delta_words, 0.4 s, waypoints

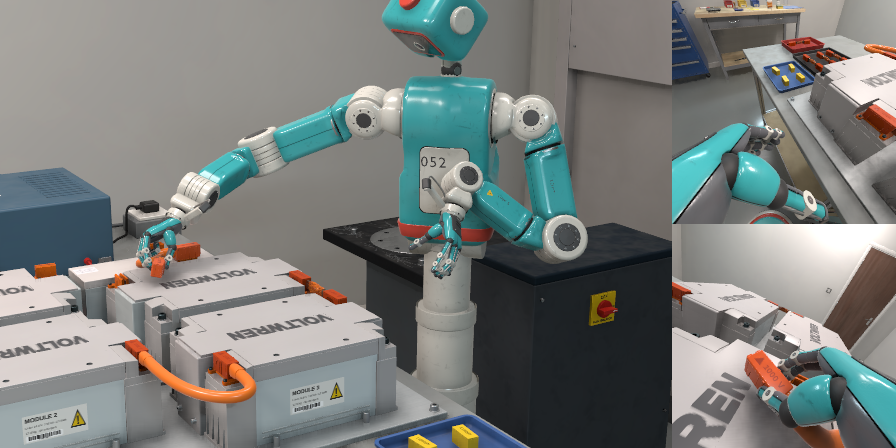R -303 579 1801, 6 83 -55, -91 -18 -38, 13, tips 17 20 81, 17 44 82, 4 41 81, -7 28 37, -14 28 33. L 151 569 1811, -73 67 -17, -46 -29 84, 63, tips 10 8 81, 14 -69 82, 3 -70 83, -8 -70 80, -19 -69 68. Camera 1588, 0 27 96, 100 0 0

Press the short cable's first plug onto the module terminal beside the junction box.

R left 5 away 6 ccw 3 tipright 2 close 13t501536471i497478489m498483489r500499500l500500500 L away 1 tipaway 0
